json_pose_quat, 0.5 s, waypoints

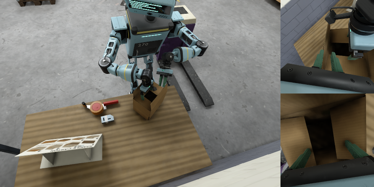R 546 -142 185, 12 9 -99, 61 -79 0, 109. L 555 -37 283, 67 -34 -66, -72 -52 -46, 24. Base. Camera 1080 -409 1115, -50 19 -84, 28 96 5
{"right": {"position": [0.546, -0.142, 0.185], "rotation": [0.025, -0.944, -0.321, -0.073], "gripper": 0.109}, "left": {"position": [0.555, -0.037, 0.283], "rotation": [0.039, -0.770, 0.489, -0.408], "gripper": 0.024}, "base": [0.000, 0.000, 0.000]}

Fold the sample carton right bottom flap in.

{"right": {"position": [0.547, -0.142, 0.183], "rotation": [0.027, -0.944, -0.321, -0.073], "gripper": 0.110}, "left": {"position": [0.602, -0.001, 0.300], "rotation": [-0.081, -0.818, 0.455, -0.342]}}
